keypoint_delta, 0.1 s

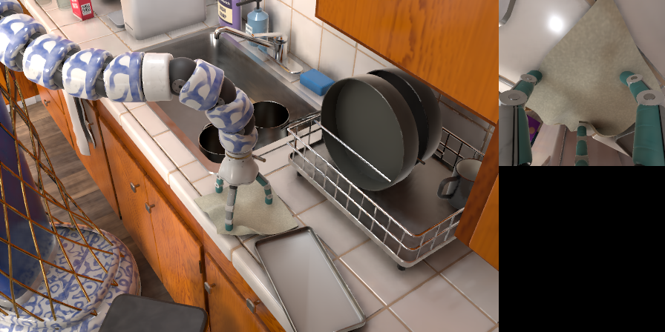R -25 945 910, 0 100 -3, 68 -2 -74, 130, tips 0 -74 148, 62 36 148, -64 37 149. Camera 964, 0 67 74, 100 0 0

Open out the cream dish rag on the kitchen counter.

R500498500510500489489500511t500502500i498499501m502499501
